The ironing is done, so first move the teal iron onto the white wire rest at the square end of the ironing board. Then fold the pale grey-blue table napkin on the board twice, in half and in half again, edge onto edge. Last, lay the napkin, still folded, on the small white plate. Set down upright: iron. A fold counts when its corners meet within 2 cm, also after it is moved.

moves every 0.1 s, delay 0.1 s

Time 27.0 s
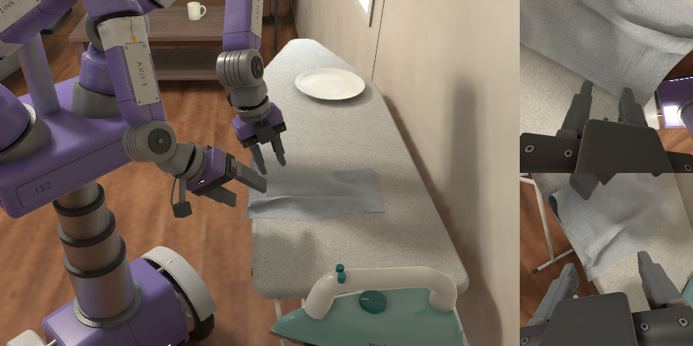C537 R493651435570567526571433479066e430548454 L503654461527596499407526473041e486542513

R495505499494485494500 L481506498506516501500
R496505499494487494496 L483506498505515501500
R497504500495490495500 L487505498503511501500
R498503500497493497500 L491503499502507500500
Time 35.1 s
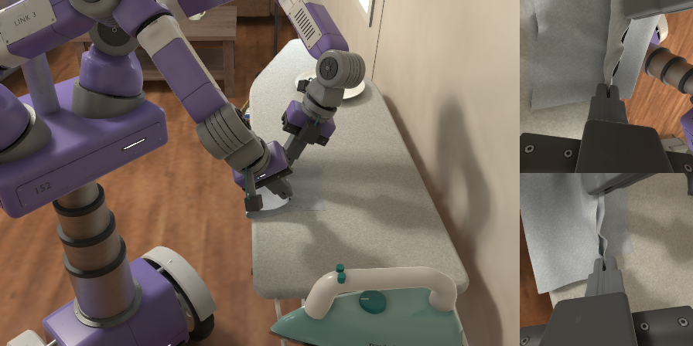C537 R512649435546581535587450502002e436559453 L512649459458591499409458499002e499565517

L500501500
hold
hold
hold
R503503502 L507503501
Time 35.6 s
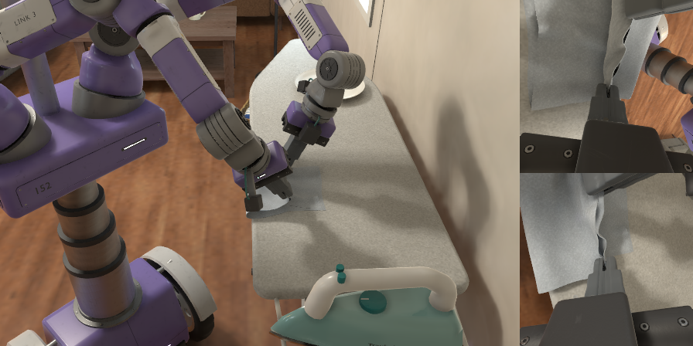C537 R512649435546581535587450502002e436559453 L512650459458591499409458499002e499565517

R506506505 L515507503
R508508507 L522510505500500501500
R509509507 L525512506
R509510507 L524513506
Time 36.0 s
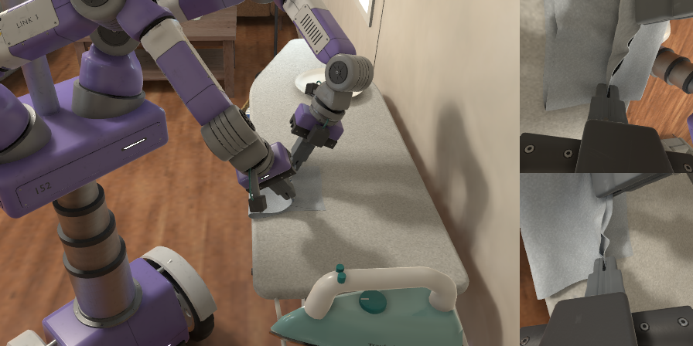C537 R514652438546581535587450502002e438562454 L519653461457590499410457499002e501571515

R508510507 L522512504
R508510505 L517512502
R508511502 L511511501
R505507500 L505507501
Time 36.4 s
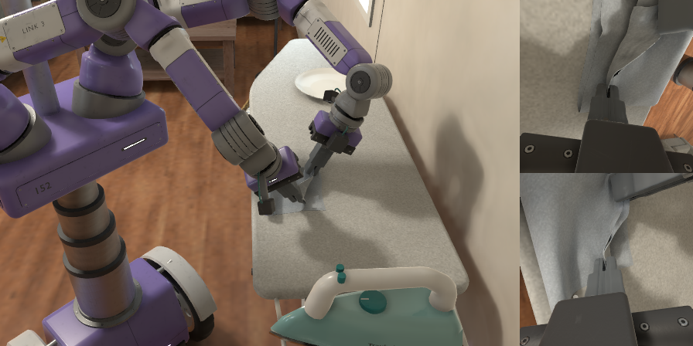C537 R517655440546581536587450502002e439566454 L526657462457590499410457499002e503576512

hold
hold
R500500500
R500500500500500500519 L500500500500500500519
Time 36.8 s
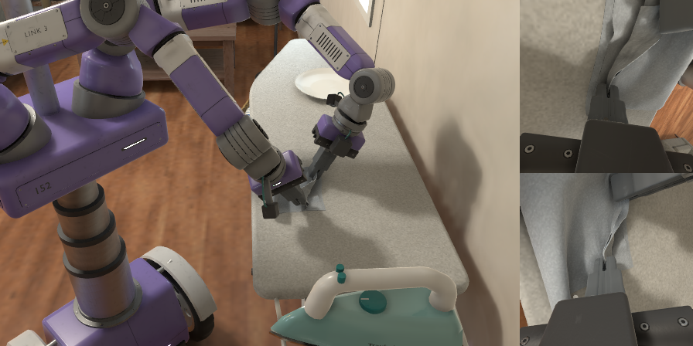C537 R519657440546581535587450502002e440568453 L528659462458591499409458499002e503578511

hold
R500500500
L500500500
hold
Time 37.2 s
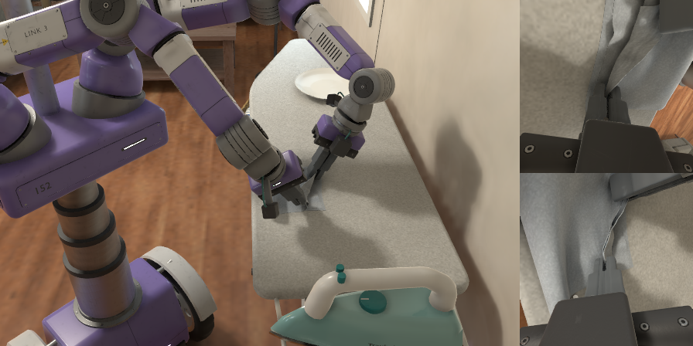C537 R519657440546581535587450501009e440568453 L528659462458591499409458499020e503578511

hold
R501499500 L501500500
R508497500 L508497500
R515494500 L515494500
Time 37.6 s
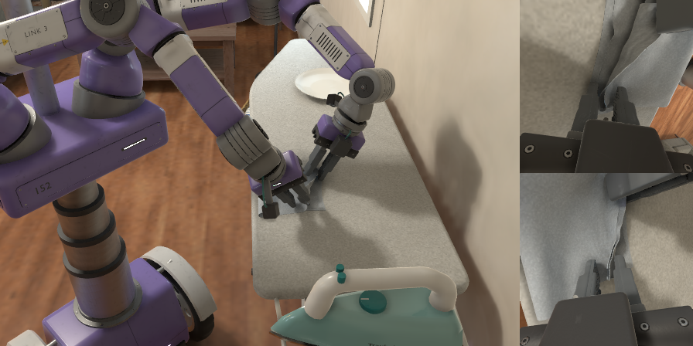C537 R519657440546581535587450502021e440568453 L528659462458591499409458499021e503578511

R519492500 L519492501500497499500
R517490500 L517491502501494498500
R508487499 L509491503502490497500
R498485497 L501491504502486496500
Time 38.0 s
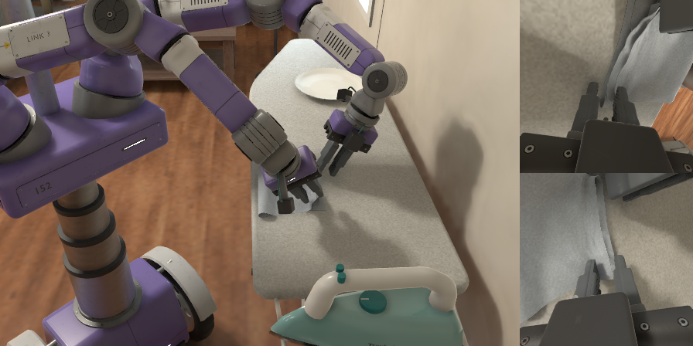C537 R526653440546581536587450502021e441571451 L535656463459591497409459493021e503578509

R493484497 L496490505502483496500e494481522
R491485497 L493491505501482496500
R490486497 L493491505501482496500
R490486497 L493491505502482495500
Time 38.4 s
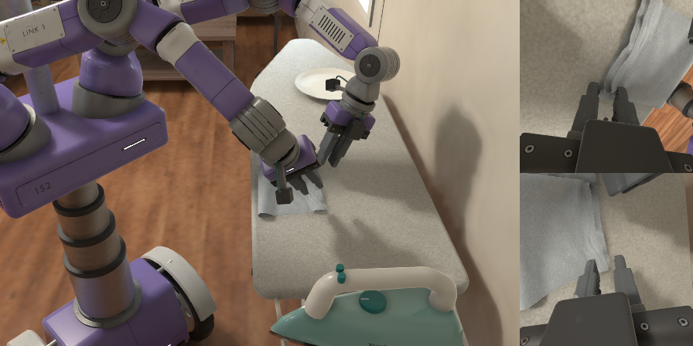C537 R523647439546581535587450501021e439564452 L533652465466594490411465469021e500569518

R490485497 L493492504502482495500
R489486497 L493493504502483496500
R489486497 L493493504502483496500
R489487496 L493494504502482496500
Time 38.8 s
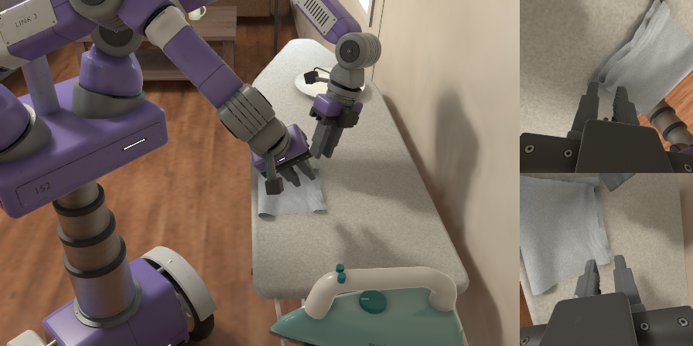C537 R519641437546581535587450502021e436558453 L531648467476596486420472446021e495559523

R489488496e494489505 L493495503502482495500
R489489496 L493496502502482495500
R489490497 L493497502501483496500
R489490496 L493499501501483496503
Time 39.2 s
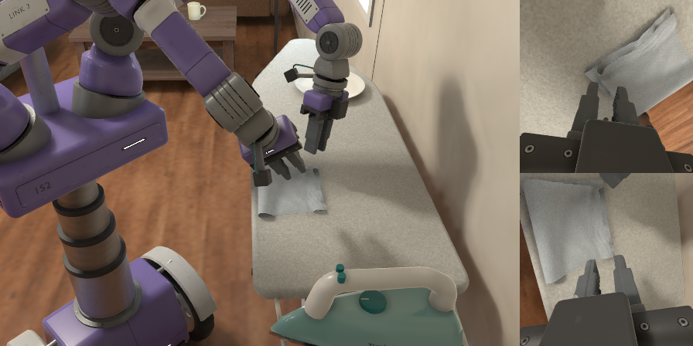C537 R514636436546581535587450501021e433553455 L527646468487598484436479426021e490550524

R488491496 L493499500502482496500
R488492495 L493500500502482495504e490486496
R488493495 L493501500502482495500
R488493495 L493502500502483496500
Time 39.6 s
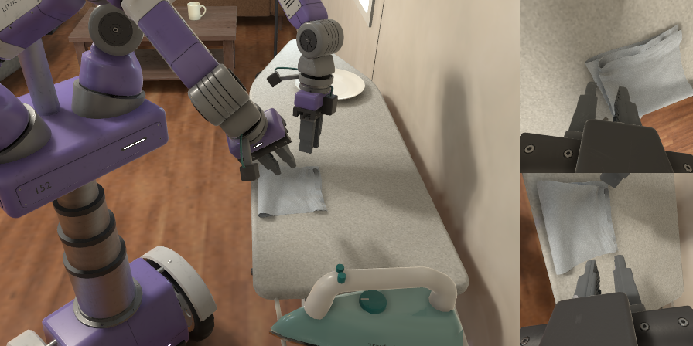C537 R510632434546581535587450501021e431549455 L525646468497599484454484413025e486545523

R487493495 L493503500502483496500
R487493495 L493504499502482496503
R487493495 L493503499502482495500
R488493495 L493503499502482495500
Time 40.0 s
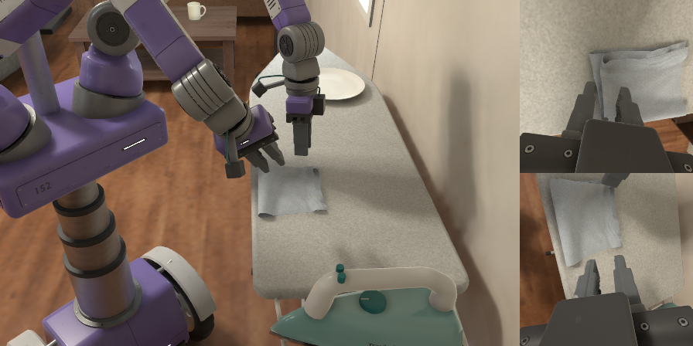C537 R503629432546581535587450502021e427544454 L521648468509599488480489402028e482538517

R489494495 L493502499502484496500
R490495496 L494502499502486497500
R493497497 L496502500501490498500
R496498499 L498502500500493498500
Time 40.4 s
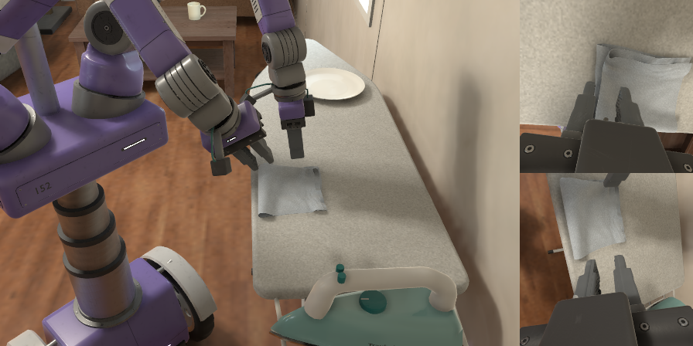C537 R499626430546581535587450501021e425541454 L519649468516598493500493400028e480536513

R498499500
L500500500
hold
hold
L499510500
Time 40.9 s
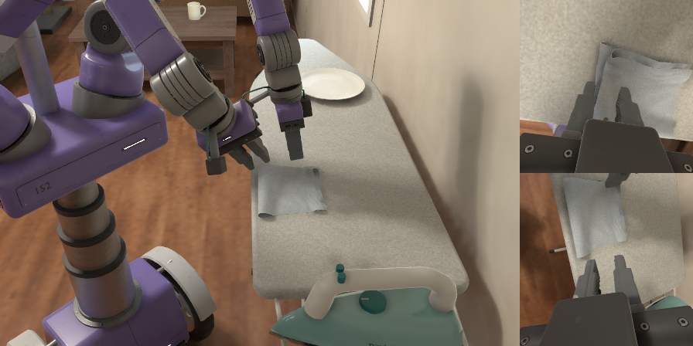C537 R498626430546581535587450501021e424540454 L518649468518598494506492400028e479535512

L499521500
L500524500
L501521500
L500516500
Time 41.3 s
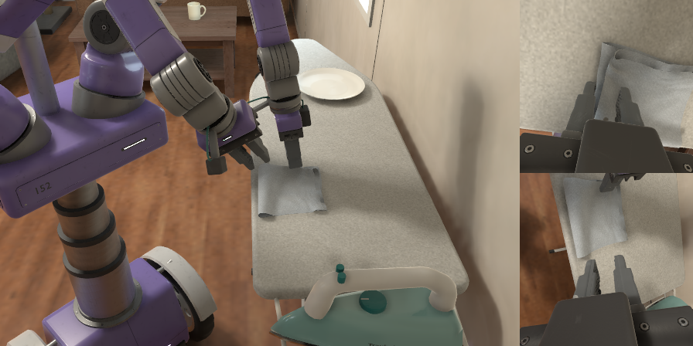C537 R498626430546581535587450501021e424541454 L518657468518598494506493400028e484539508

L499512500500500500492e507508497
L500506498
L501503496500500500482
L501501494
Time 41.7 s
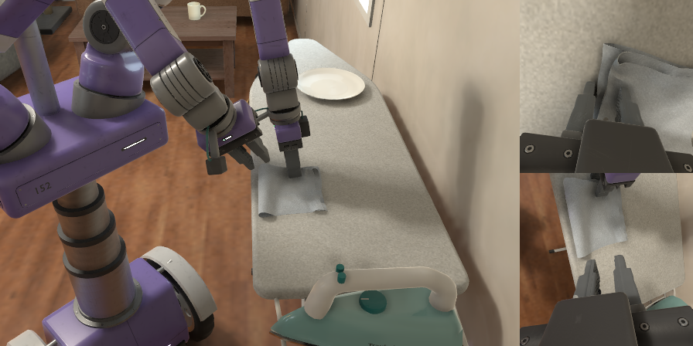C537 R498626430546581535587450501021e424540454 L518661468518598494506493400028e486541506

L501501492500500500471
L501501494
L501502495
L501503497
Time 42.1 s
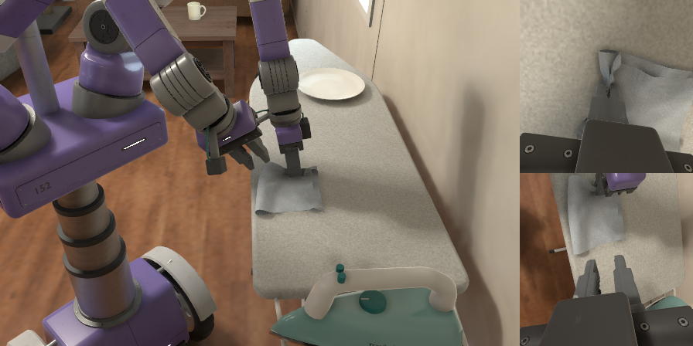C537 R498626430546581535587450501021e424541454 L518661465518598494506493400002e486542505

hold
hold
hold
hold
L502496507501503500500
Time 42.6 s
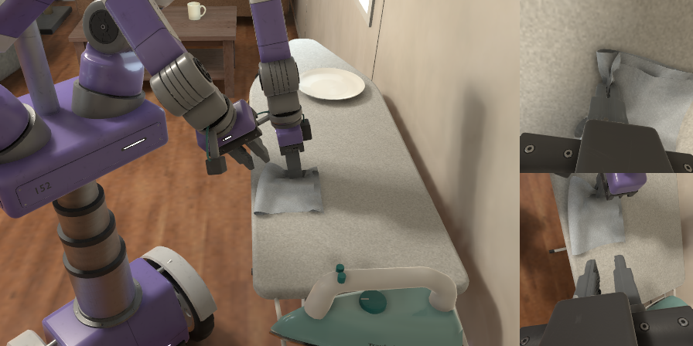C537 R498626430546581535587450501021e424541454 L519661464518598494506493400002e486542505

L504489513503506500500
L505484517504508500500
L506483519504509500500
L508486524503510500500
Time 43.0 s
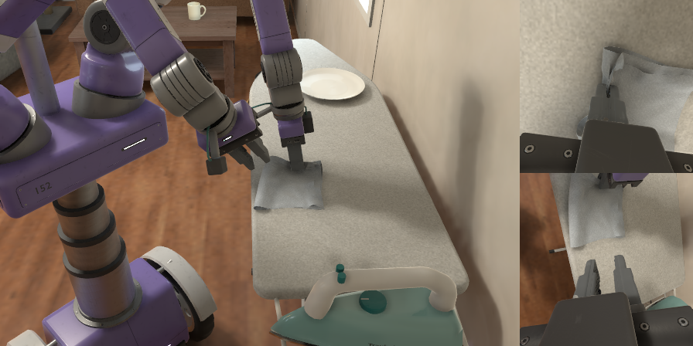C537 R498626430546581535587450501021e424541454 L520656469518598496497497400002e483539511

L510489529502512500500
L512493534501513500500
L513496537501513500500
L513498537501511500500
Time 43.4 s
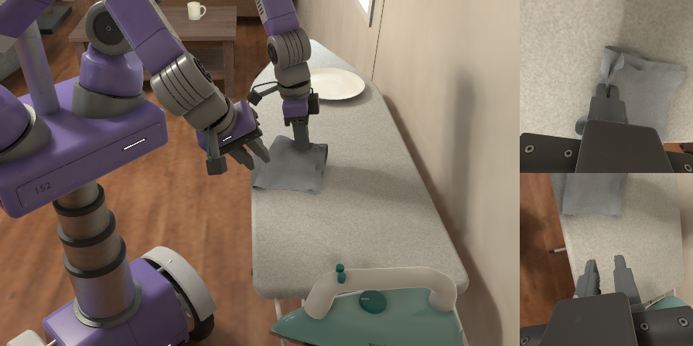C537 R498626430546581535587450501021e424540454 L525652482517598496480500402002e480537520

L513498537500509500500
L513499538500506500500
L513500539500503500500
L513500538
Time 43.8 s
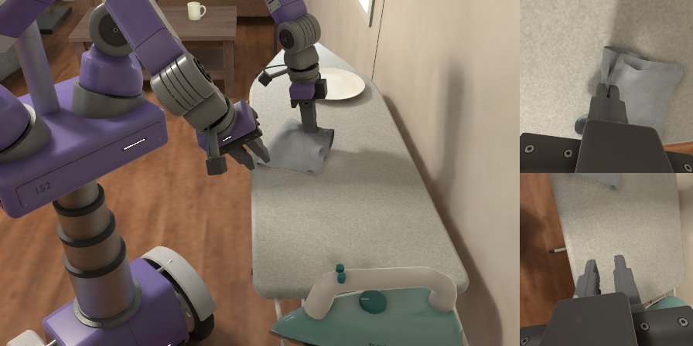C537 R498626430546581535587450501021e424540454 L531651499516598494469500405002e479538529

L512500538500501500500
L512500539e497507521
L513501538
R500500500 L513501538
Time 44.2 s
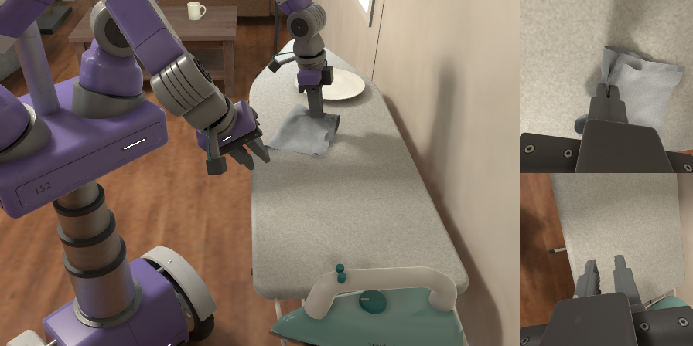C537 R498626430546581535587450501021e424540454 L535651513516598494468500405002e477539536

L513501538
L513500538
L512500538
L512500538
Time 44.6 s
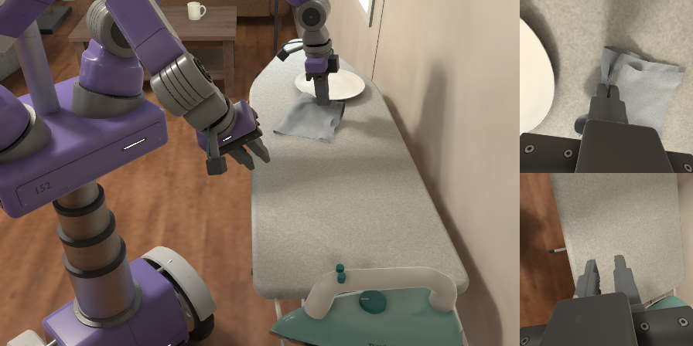C537 R498626430546581535587450501021e424540454 L542651531516599494468500405002e477544545

L513500538
L513501539
L513501538
L513500538e501518516
